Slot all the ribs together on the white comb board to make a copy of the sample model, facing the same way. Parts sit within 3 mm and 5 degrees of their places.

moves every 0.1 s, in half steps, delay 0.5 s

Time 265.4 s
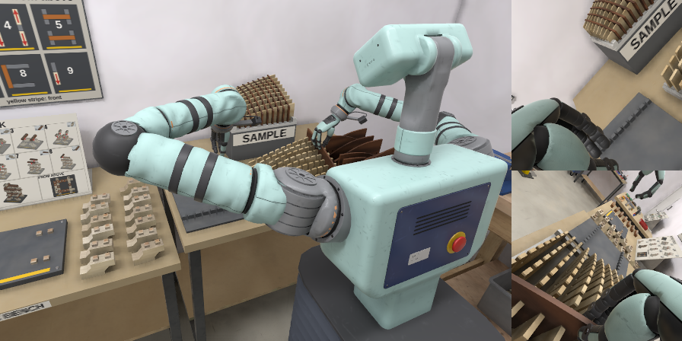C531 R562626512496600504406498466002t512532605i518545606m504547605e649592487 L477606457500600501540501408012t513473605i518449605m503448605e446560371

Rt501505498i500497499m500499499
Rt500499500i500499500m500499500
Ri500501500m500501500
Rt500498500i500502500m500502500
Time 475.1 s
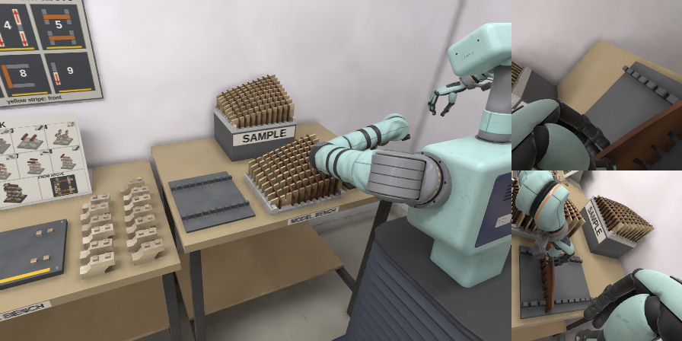C531 R664594523500600500410500544013t513526605i518552606m503552606e747574484 L608642523498600504545504411008t512471605i517450606m503451606e554611464

Lt501489496
Lt501489496i499508497m500506498
hold
hold
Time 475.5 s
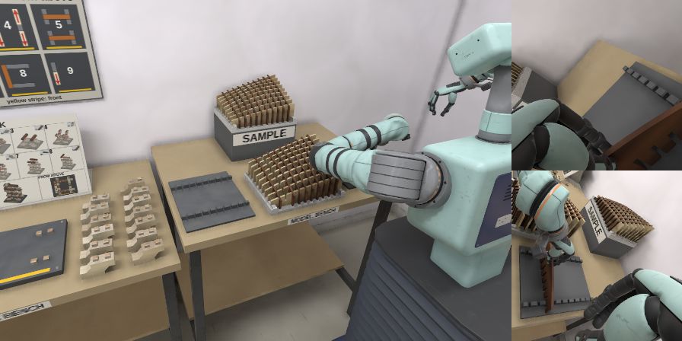C531 R664594523500600500410500544013t513526605i518552606m503552606e747574484 L608642523498600504545504411003t513470605i518455606m503454606e554611464

L499492498
L499488498
L500482496
L497478495
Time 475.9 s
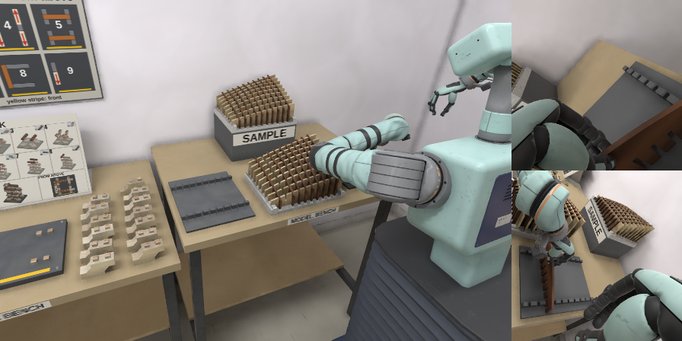C531 R664594523500600500410500544013t513526605i518552606m503552606e747574484 L608642523498600504545504411001t513468604i518455605m504454605e554611464

L495470496
L495464496
L494458497498502501500
L493456495500504500500
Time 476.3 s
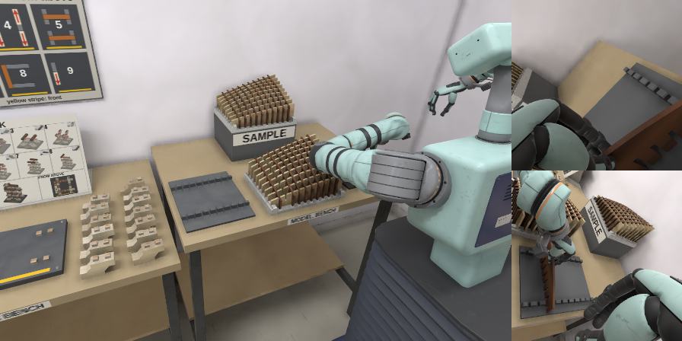C531 R664594523500600500410500544013t513526605i518552606m503552606e747574484 L608641523498600504545504411001t513469604i517455605m503454606e554611464

L490458494500504500500
L490460494500504500500
L490466494500504500500
L492470493500504500500
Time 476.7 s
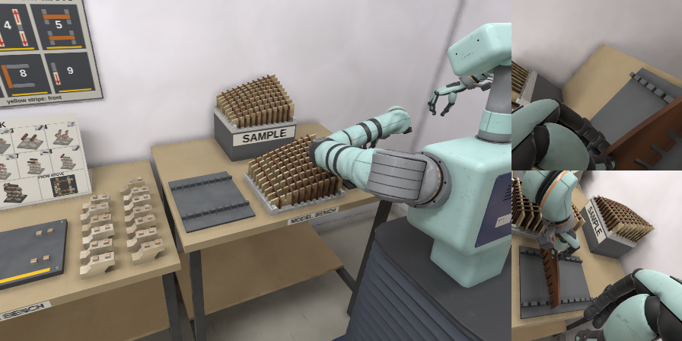C531 R664594523500600500410500544013t513526605i518552606m503552606e747574484 L607634522498600504544504410001t513469604i517455605m503455606e554608465

L494476494500504500500
L495482496
L496488498
hold
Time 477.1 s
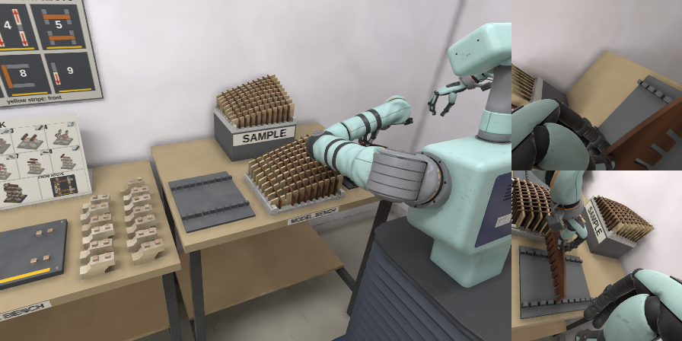C531 R664594523500600500410500544013t513526605i518552606m503552606e747574484 L605626522499600504541504409001t513469604i517455605m503455606e551603466

hold
L497492495500502500500
L497488495
L494482494500502500500
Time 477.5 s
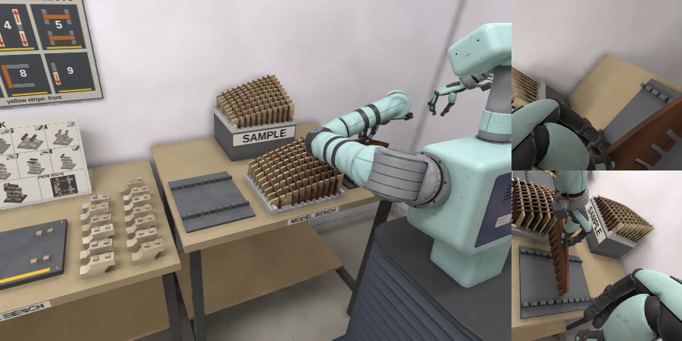C531 R664594523500600500410500544013t513526605i518552606m503552606e747574484 L604622522499600504539504408001t513469604i517455605m503455606e550600466

L492476493500504500500
L489470493500506500500
L486464492500506500500
L482458492500508500500
L478456490500512500500e482492492
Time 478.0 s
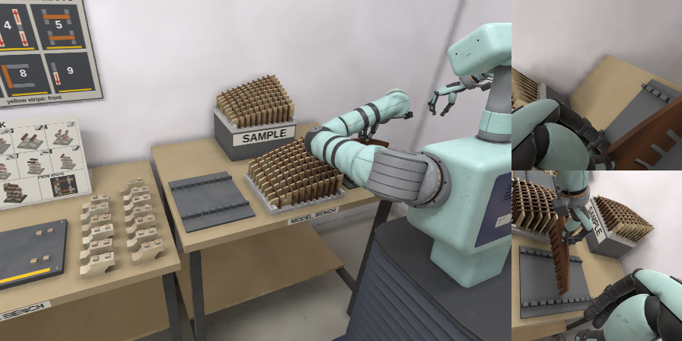C531 R664594523500600500410500544013t513526605i518552606m503552606e747574484 L604621521499600504539504408001t513469604i517455605m503455606e549600466

L467458487500518500500
L459464484501522502500
L452472481500524500500
L449480479500526500500
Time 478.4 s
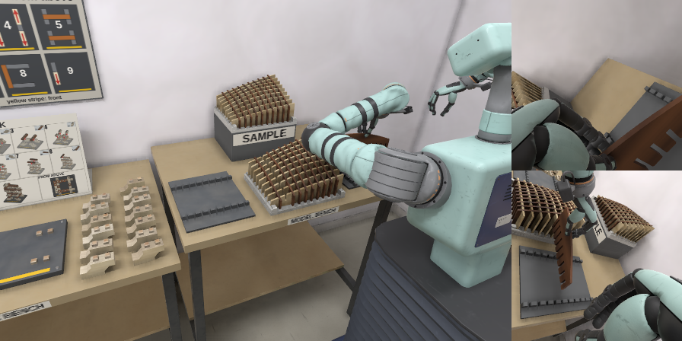C531 R664594523500600500410500544013t513526605i518552606m503552606e747574484 L601615520499600504535504406001t513469604i517455605m503455606e547596466

L446486478500526500500e464538470
L447490480500526500500i500506498
L448492481501528502500
L448494481501528502500
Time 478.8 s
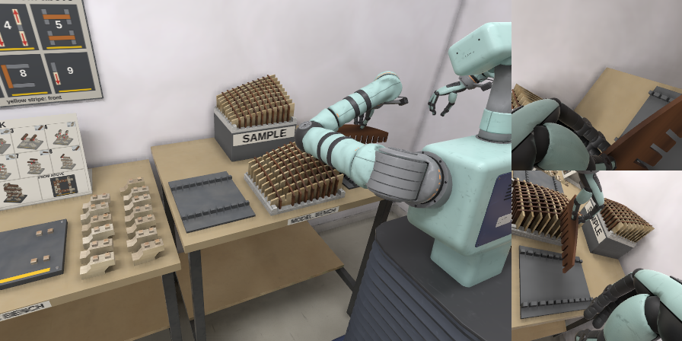C531 R664594523500600500410500544013t513526605i518552606m503552606e747574483 L595606518499600504522504403001t513469604i517455605m503455606e540595462

L450496480500526500500
L449496479500526500500
L447498480500528500500e482530469
L447500480500528500500
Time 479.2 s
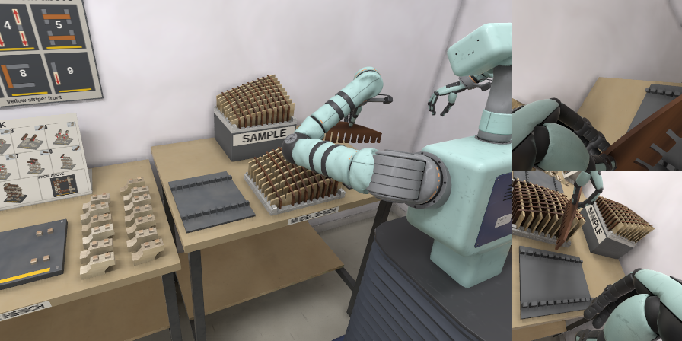C531 R664594523500600500410500544013t513526605i518552606m503552606e747574484 L583604514500600505502505400001t513469604i517455606m503455606e532602456

L447502480498528501500
L449502479498528501500
L449502479501526502500e489518476
L447500480501526502500
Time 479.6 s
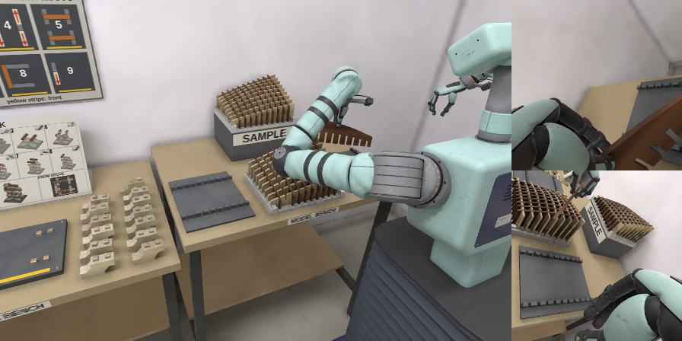C531 R664594523500600500410500544013t513526605i518552606m503552606e747574483 L572603511501600505481506402001t513469604i518455606m503455606e525608448

L448502481500528500500
L448504481500528500500
L448506481498526501500e493506483
L448506481499526503500
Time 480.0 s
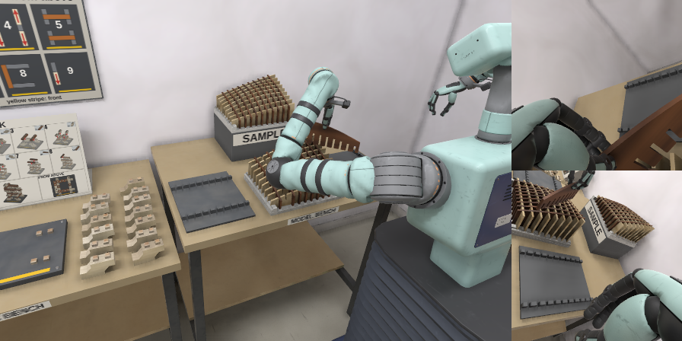C531 R664594523500600500410500544013t513526605i518552606m503552606e747574484 L560604507502600505460505409001t513469604i518455606m503455606e521613441

L450506480501528502500
L447504480500528500500
L447506480500526500500
L449510479500526500500
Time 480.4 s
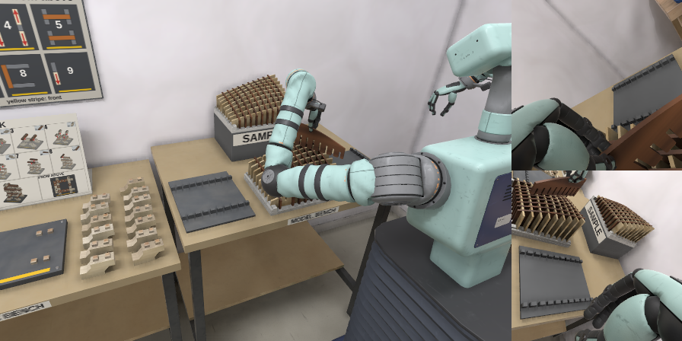C531 R664594523500600500410500544013t513526605i518552606m503552606e747574484 L549605503503600505441506419001t513469604i518455606m503455606e518615435

L453510478499524503500
L458508483499522503500
L463508487500520500500
L468512488500516500500
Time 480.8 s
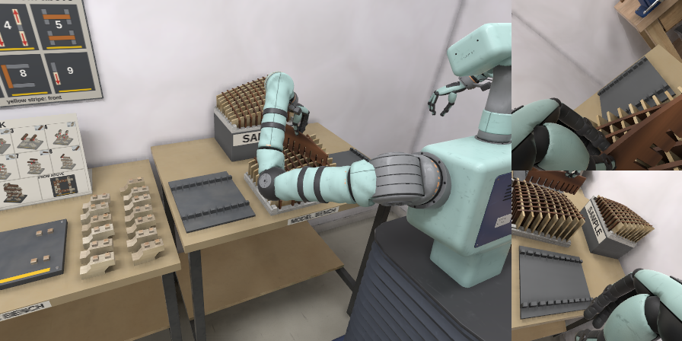C531 R664594523500600500410500544013t513526605i518552606m503552606e747574484 L537607499504600505425506434001t513469604i518455606m503455606e515615431

L475516489499514503500e489488488
L481518490499512503500
L484516493500506500500e495496491
L491512496500504500500
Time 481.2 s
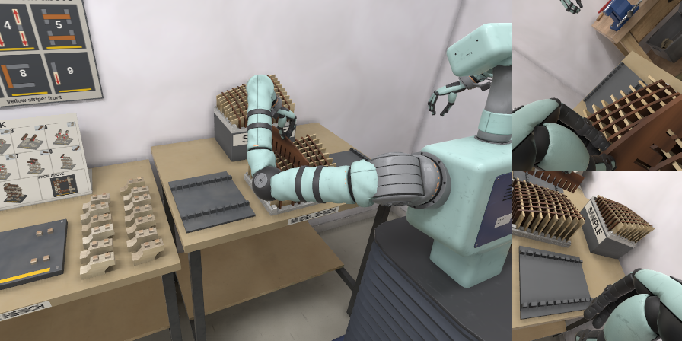C531 R664594523500600500410500544013t513526605i518552606m503552606e747574483 L527610495504600504414506449001t513469604i518455606m503455606e512612427

L495508496
L500504496
L501500497
hold
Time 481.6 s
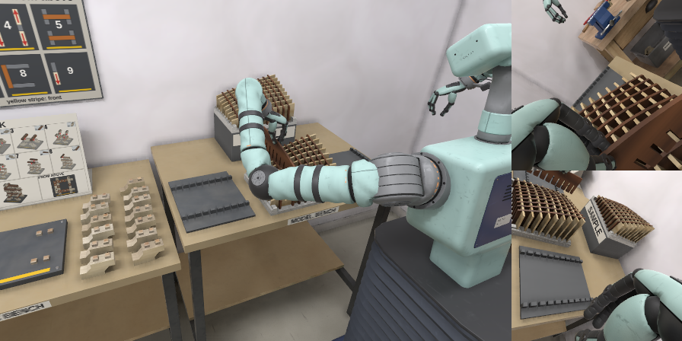C531 R664594523501600500410500544013t513526605i518552606m503552606e747574484 L520614493504600503409505459001t513469604i518455606m503455606e510610425

hold
hold
hold
hold
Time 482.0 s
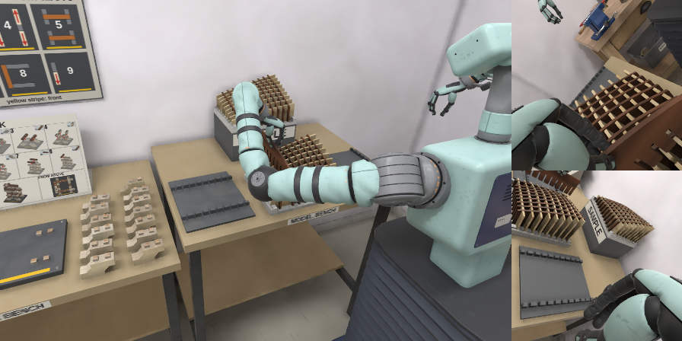C531 R664594523501600500410501544013t513526605i518552606m503552606e747574484 L519616492504600503408505461001t513469604i518455606m503455606e510610424

hold
L502498499
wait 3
L501498497502502499500
L499500498
L499500498499502498500
L501500497499504498500
L501500497
L499500498499502498500
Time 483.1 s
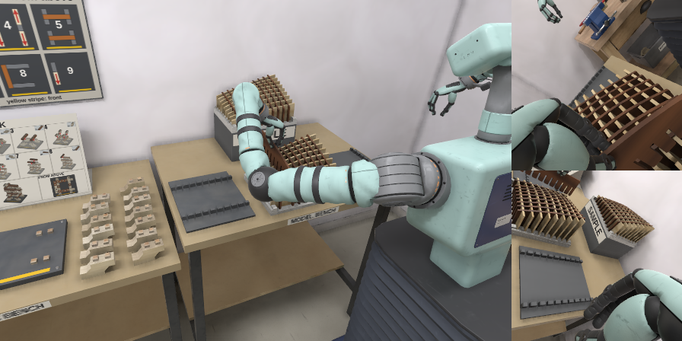C531 R664594523501600500410501544013t513526605i518552606m503552606e747574484 L519617493504600503408505461001t513469604i518455606m503455606e510611424

L499500498
L501500497501502497500
hold
hold
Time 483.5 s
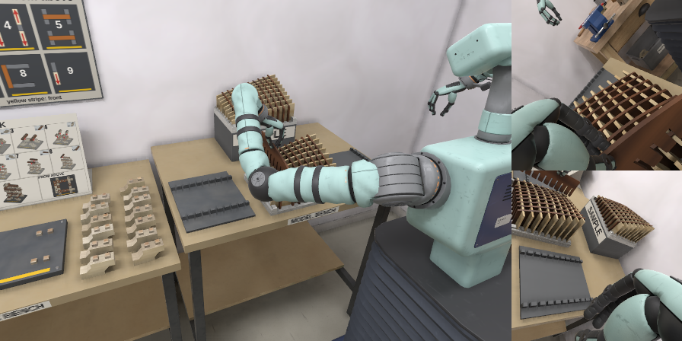C531 R664594523501600500410501544013t513526605i518552606m503552606e747574484 L519617493505600503407506463001t513469604i518455606m503455606e510611424

hold
L501498497
L499500498
L499502498
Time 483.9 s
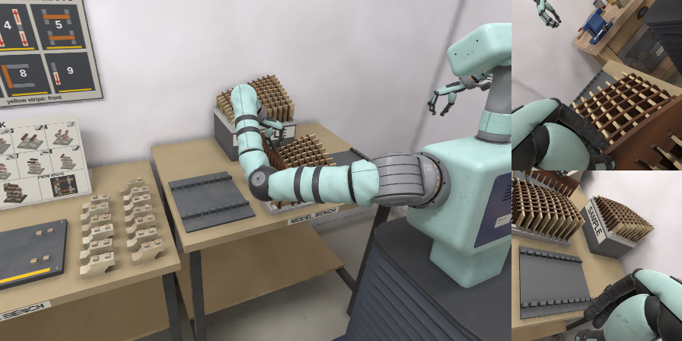C531 R664594523501600500410500544013t513526605i518552606m503552606e747574484 L519618493507600503407508464001t513469604i518455606m503455606e510611424

L501502497498500501500
L500500496
L500500496
L501504497
L502506499
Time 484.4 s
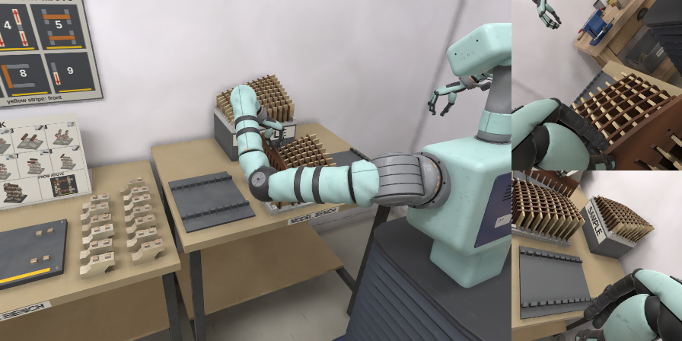C531 R664594523501600500410500544013t513526605i518552606m503552606e747574484 L519619493507600503407508464001t513469604i518455606m503455606e510611424

L502506499
L501506497
L499506498
L499506498
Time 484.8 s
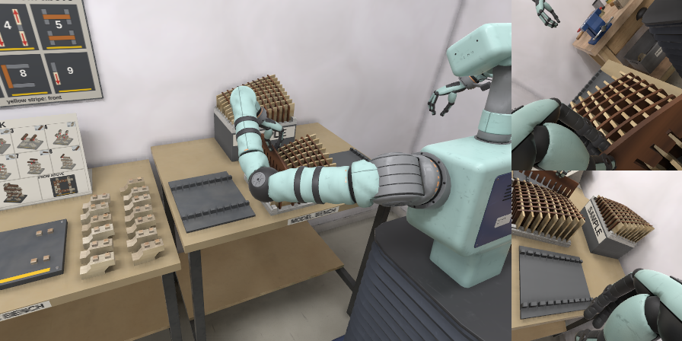C531 R664594523501600500410500544013t513526605i518552606m503552606e747574484 L519620492507600502407507464001t513469604i518455606m503455606e510611424

L501506497
L501508497
L501508497
L502508496
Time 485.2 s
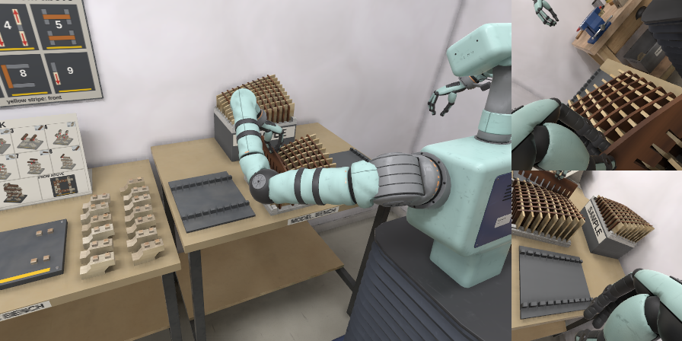C531 R664594523501600500410501544013t513526605i518552606m503552606e747574484 L519622493507600502407507464001t513469604i518455606m503455606e511613424

L502506496
L502506499
L502508499
L502508499
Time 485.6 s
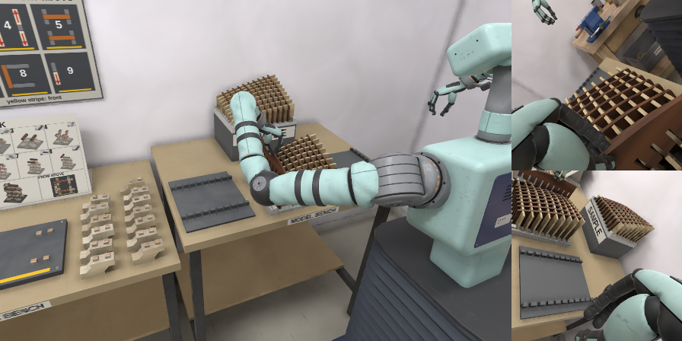C531 R664594523501600500410500544013t513526605i518552606m503552606e747574484 L519624493507600502407507464001t513469604i518455606m503455606e511614424

L499506498
L499506498
L501504497
hold
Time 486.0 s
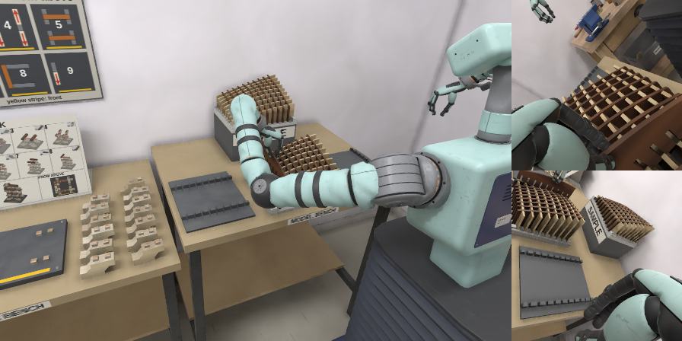C531 R664594523501600500410500544013t513526605i518552606m503552606e747574484 L519626493507600502407507464001t513469604i518455606m503455606e512616424

L501498497
hold
hold
hold
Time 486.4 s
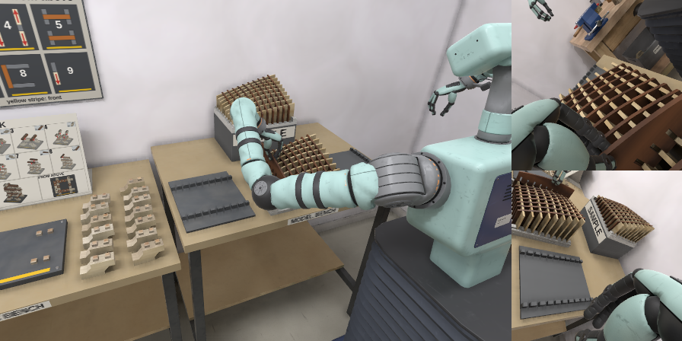C531 R664594523501600500410500544013t513526605i518552606m503552606e747574484 L519629493507600502407507464001t513469604i518455606m503455606e512617423

L501498497
hold
L501498497
L501498497e507508505
L501500497
L501502497
L501502497
L501502497
